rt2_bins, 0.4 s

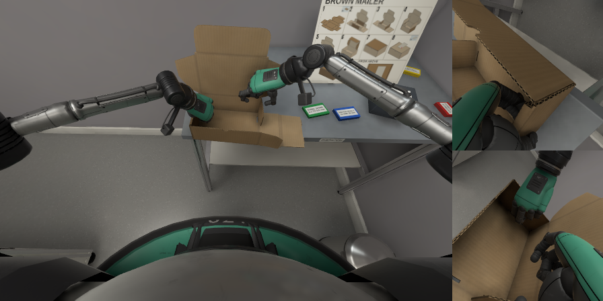R 512 -101 99, 23 3 -97, 13 99 6, 33, tips 16 13 110, 16 79 110, 6 44 75, -10 40 66, -22 39 59. L 517 106 32, 56 31 -77, 6 91 41, 8, tips 13 -35 122, 23 -59 124, 6 -57 123, -10 -43 56, -22 -42 51. Base. Head 0 57. Camera 85 0 515, 50 0 -86, 0 -100 0

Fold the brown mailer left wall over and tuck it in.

0 141 182 139 172 112 127 190 128 131 127 128 125 127 128 128 127 128 128 128 128 128 128 128 128 128 128 128 128 255 128 128 128 128 128 128 128 128 128 128 128 128 128 128 128 128 128 128 128 128
